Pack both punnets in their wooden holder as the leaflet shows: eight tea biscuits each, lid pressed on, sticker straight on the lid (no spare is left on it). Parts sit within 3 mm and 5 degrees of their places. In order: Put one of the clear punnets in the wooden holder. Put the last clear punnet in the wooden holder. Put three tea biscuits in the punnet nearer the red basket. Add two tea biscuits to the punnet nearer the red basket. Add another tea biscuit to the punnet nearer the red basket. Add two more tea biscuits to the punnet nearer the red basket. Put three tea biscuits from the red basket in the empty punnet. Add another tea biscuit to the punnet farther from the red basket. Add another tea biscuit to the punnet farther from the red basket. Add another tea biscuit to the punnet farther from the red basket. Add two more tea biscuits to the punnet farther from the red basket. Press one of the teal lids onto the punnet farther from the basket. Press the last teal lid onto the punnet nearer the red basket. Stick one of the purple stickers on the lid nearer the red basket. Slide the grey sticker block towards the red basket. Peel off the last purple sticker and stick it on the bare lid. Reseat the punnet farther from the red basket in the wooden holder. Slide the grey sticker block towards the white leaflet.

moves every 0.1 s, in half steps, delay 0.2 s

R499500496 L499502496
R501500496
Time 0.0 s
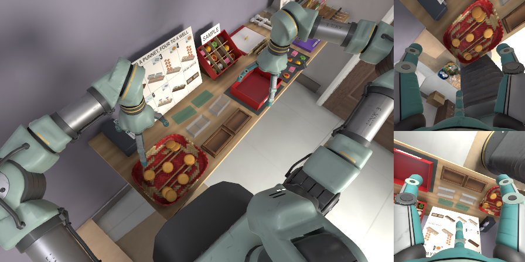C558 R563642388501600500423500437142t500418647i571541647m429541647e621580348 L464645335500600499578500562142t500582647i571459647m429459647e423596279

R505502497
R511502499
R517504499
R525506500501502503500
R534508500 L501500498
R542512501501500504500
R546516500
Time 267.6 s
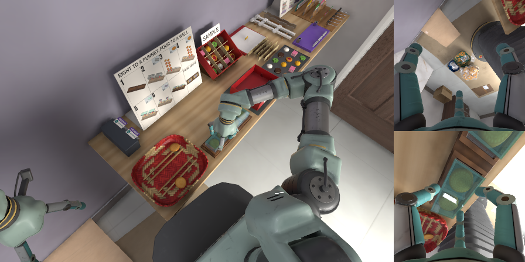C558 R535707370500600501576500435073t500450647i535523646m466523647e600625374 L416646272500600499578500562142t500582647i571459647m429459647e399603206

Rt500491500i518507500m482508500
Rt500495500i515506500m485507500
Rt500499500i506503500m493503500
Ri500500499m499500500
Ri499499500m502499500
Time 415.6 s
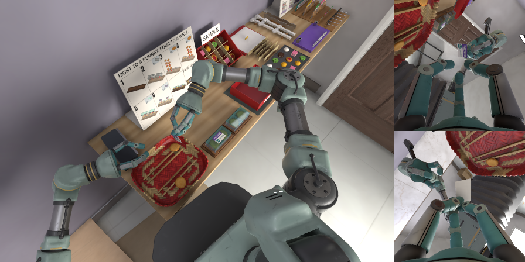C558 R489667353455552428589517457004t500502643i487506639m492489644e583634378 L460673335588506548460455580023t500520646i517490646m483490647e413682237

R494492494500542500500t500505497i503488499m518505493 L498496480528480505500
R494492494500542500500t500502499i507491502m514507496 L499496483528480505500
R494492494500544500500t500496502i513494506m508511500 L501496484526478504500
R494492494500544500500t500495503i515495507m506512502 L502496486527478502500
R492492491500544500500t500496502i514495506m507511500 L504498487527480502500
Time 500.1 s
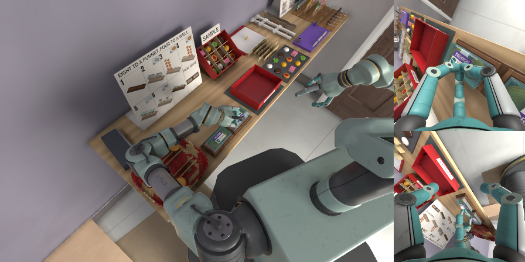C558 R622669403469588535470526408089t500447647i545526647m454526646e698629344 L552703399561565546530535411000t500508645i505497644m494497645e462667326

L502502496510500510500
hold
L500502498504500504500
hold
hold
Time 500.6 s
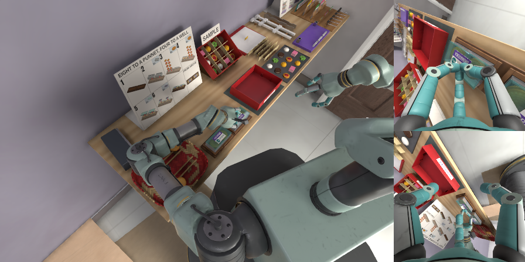C558 R622669403469588535470526408089t500447647i545526647m454526646e698629344 L552703398555566551528543414000t500508645i505497644m495497645e463666327

hold
Lt501494497i493504495m507504495
Lt501492496i491505493m510506493
L500504498t501495498i494504496m506504496
Lt501495498
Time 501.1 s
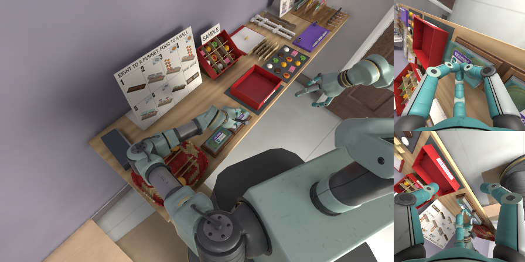C558 R622669403469588535470526408089t500447647i545526647m454526646e698629344 L552704398554566552528544414000t500508645i505497644m495497645e463666327

L498506498t501495497
L498508498t501494497i492505495m507505495
Lt501492496i490505494m509506494
Lt502491495i489507492m511507492
Lt502492495
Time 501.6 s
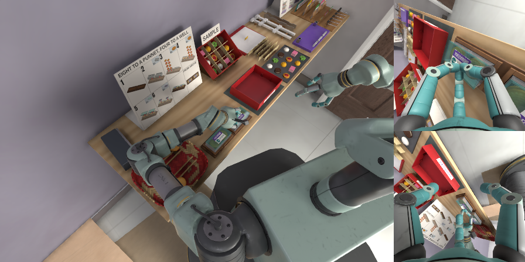C558 R622669403469588535470526408089t500447647i545526647m454526646e698629344 L552704398554566552528544415000t500508645i506497644m495497644e463667327

Lt502492496
Lt502492496i489507492m510507493
Lt502492496
Lt502492496
Lt502492496
Lt502493496i490507493m509506494
L498504498t502493496m508506494
L498502498t501495497i493505495m506504496
Lt500498499i498502499m502501499
L500500498t500501500i501500500m499500500
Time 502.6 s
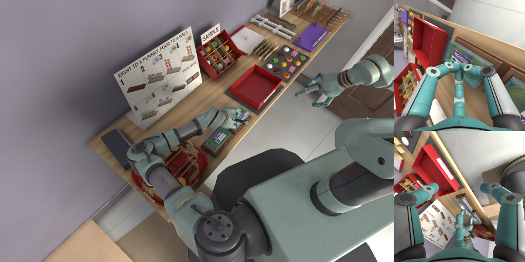C558 R622669403469588535470526408089t500447647i545526647m454526646e698629344 L552704398554566552528544415000t500508644i505497644m495497644e463667326

L500498498t500502500i502499500m498499500
L500496498t500501500i501500500m500500499
L500494498t500501500i501499500m499500500
L500492498t500503500i502499500m498499500
L500490498t500503500m498498500
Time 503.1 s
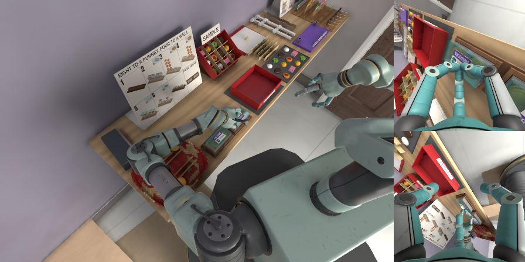C558 R622669403469588535470526408089t500447647i545526647m454526646e698629344 L552704398554566552528544414001t500510645i507496644m493496644e463666327

L498488496t500502500
L498490496500500502500
L498494498496500504500
L498496498492500508500t500499500
L500496500487500513500
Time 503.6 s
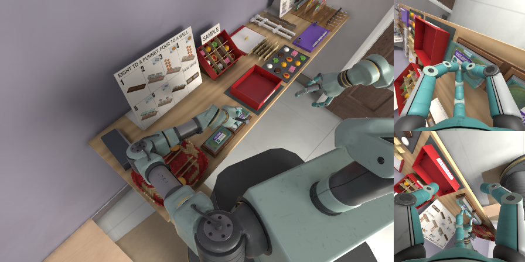C558 R622669403469588535470526408089t500447647i545526647m454526646e698629344 L552702398554567552528544414007t500512645i509495644m490494645e463665327

L500494500483500519500m501500499
L500494500479500525500
L500492500475500527500m501500499
L500490500473500531500m502500499
L500490500471500531500
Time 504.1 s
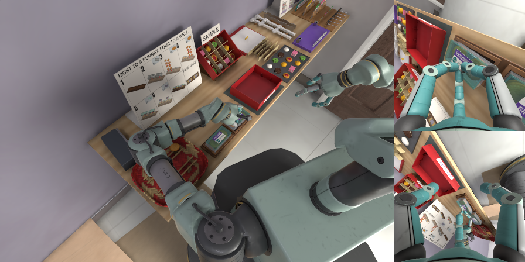C558 R622669403469588535470526408089t500447647i545526647m454526646e698629344 L552701399546577544523538410006t500511645i509495644m491494644e467655335

L500490500470500533500t500501500
L502492500468500533500
L502492500468500533500t500504502i504498502m497498502
L504494500470500533500t500500501i499501500m500501500
L504494500471500531500t500496498i495503497m505504497
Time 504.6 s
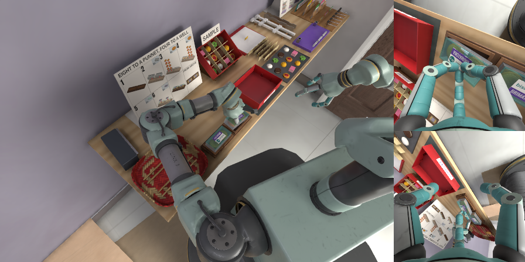C558 R622669403469588535470526408089t500447647i545526647m454526646e698629344 L552700399530591529517525405006t500511644i509495644m491494644e475643343

L506496498473500529500t500490495i488507493m512507493
L506498498475500527500t500493497i492505495m509505495
L506500498479500523500t500499500i497501499m505501498
L504502498483500519500t500501501i500499501m502500500
L502502496487500515500t500499500i499500500m503501499
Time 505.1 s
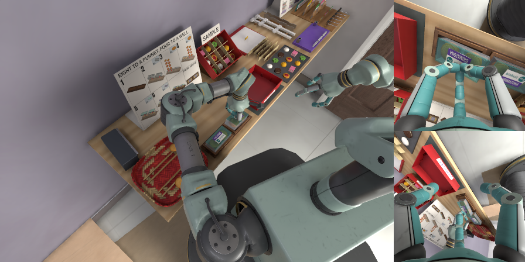C558 R622669403469588535470526408089t500447647i545526647m454526646e698629344 L553699399508599508513507401000t500508644i506497642m492497644e494631351

L500500496492500510500t500498499i497502499m504502498
L500500496496500506500t500498500i498501500m503501498
L500500498
Lt500497499i497502498m505502497
Lt500499499i498501499m503501498
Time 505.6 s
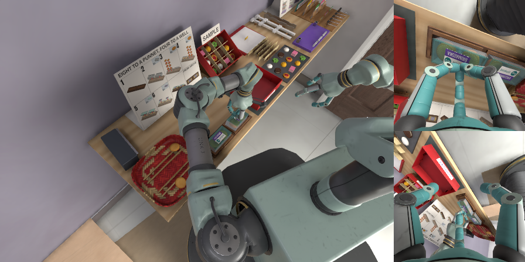C558 R622669403469588535470526408089t500447647i545526647m454526646e698629344 L553699398500600500513500401000t500509644i506497643m492496644e500629352

hold
Lt500498499i497502499m504502498
Lt500496498i495503497m506503496
Lt500499500i498501500m503501499
Lt500498499i497502498m504502498
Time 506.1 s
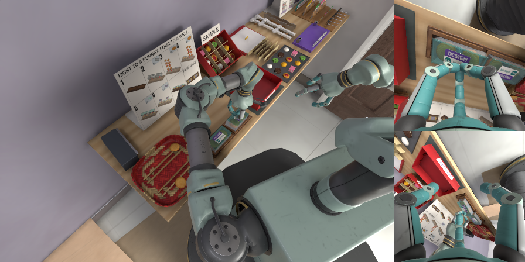C558 R622669403469588535470526408089t500447647i545526647m454526646e698629344 L553699398500600500513500401000t500509644i506497644m493496644e500629352

L500502500t500504502i505497503m496497502
L500502500500502500500t500501500i501500500m500499500
L502502502t500499499i499501499m502500499
Lt500496499i496502498m505502498
L502502502502502498500t500496498i494503497m506504497
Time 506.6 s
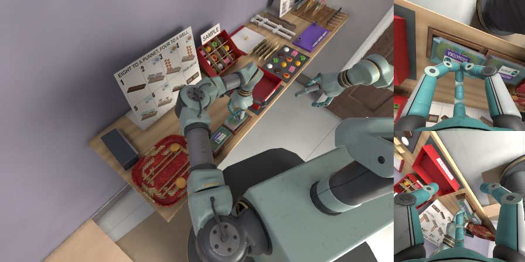C558 R622669403469588535470526408089t500447647i545526647m454526646e698629344 L553699399500600500512500401003t500510645i507496644m492495645e501629352

L502502502502504498500t500498500i497501499m503502499
L502502502504504496500m503502499
L500502502504504496500t500504502i504497502m497497502
L500504502504504496500t500503502i503498502m497498502
L500504502506504496500i503498502
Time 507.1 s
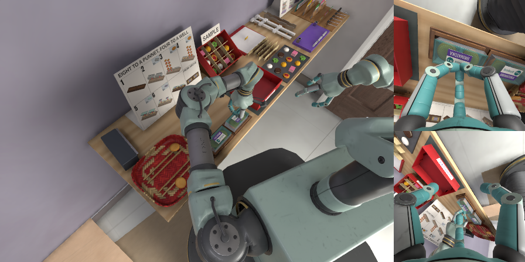C558 R622669403469588535470526408089t500447647i545526647m454526646e698629344 L554699400501600502510502401001t500509645i507496645m493496645e501629352

L500504502506502496500
L500504500506502496500
L500504498506500496500
L500504498504500496500
L500504498504500496500
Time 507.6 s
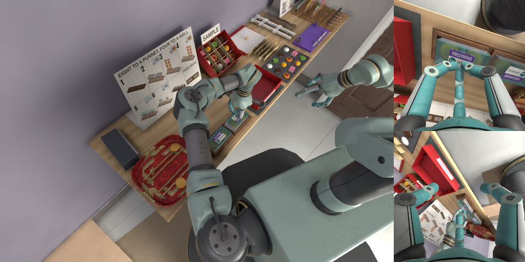C558 R622669403469588535470526408089t500447647i545526647m454526646e698629344 L554700401504600505508505400007t500511647i510494646m490495646e499630352

hold
hold
hold
hold
L496500494
L493500488500498500500
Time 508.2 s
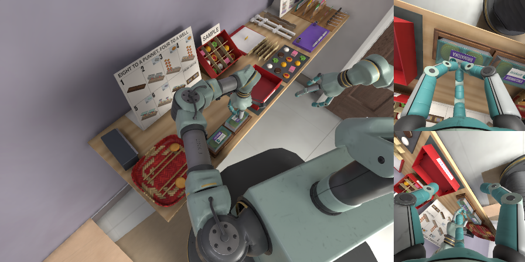C558 R622669403469588535470526408089t500447647i545526647m454526646e698629344 L554700401505600507509507401007t500511647i510494646m490495646e497631352

L485500479498496500500
L479500469498494502500e476502495
L472498459496492504500
L466498450494490504500
L464498446494488504500
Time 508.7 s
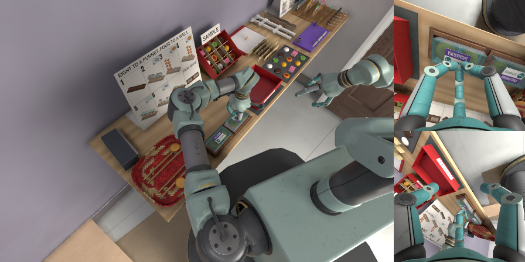C558 R622669403469588535470526408089t500447647i545526647m454526646e698629344 L552700398505600506511506401007t500511647i510494646m490495646e495631351

L460500446494488506500
L462502446494488506500
L462504448494490504500
L468506454494492504500
L476510465494494502500
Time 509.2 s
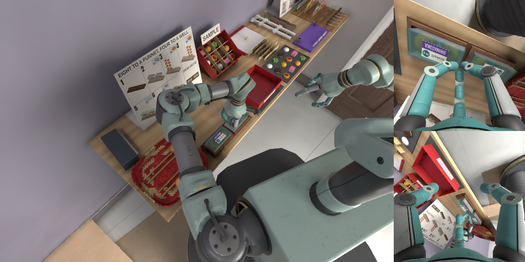C558 R622669403469588535470526408089t500447647i545526647m454526646e698629344 L545700388501600503518503402007t500511647i510494646m490495646e486630349

L485514479496496502500
L494518490
L500516498
L502510502
L504506504
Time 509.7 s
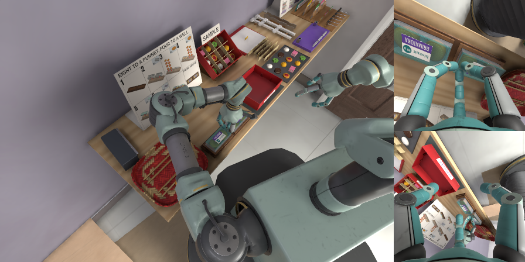C558 R622669403469588535470526408089t500447647i545526647m454526646e698629344 L541702383500600500522500402007t500511647i510494646m490495646e482631347

L504502504
L506502504
L506502504
L506502504
L506500504
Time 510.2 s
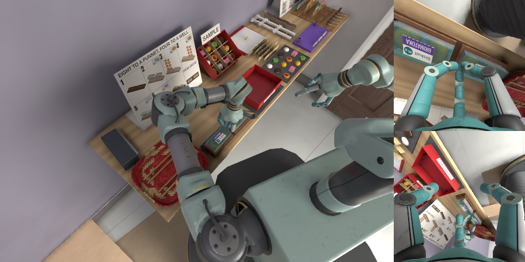C558 R622669403469588535470526408089t500447647i545526647m454526646e698629344 L542703384500600500522500402007t500511647i510494646m490495646e484631348

L506500506
L506500506
hold
L504502502
hold
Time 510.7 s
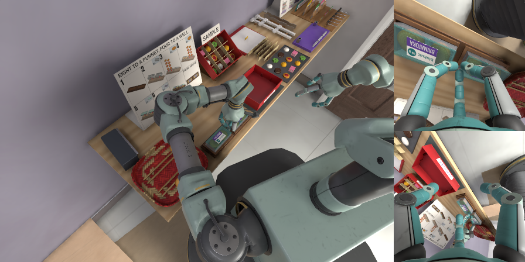C558 R622669403469588535470526408089t500447647i545526647m454526646e698629344 L544703386500600500522500402007t500511647i510494646m490495646e485631348

L502502500
hold
hold
hold
hold
L500502500
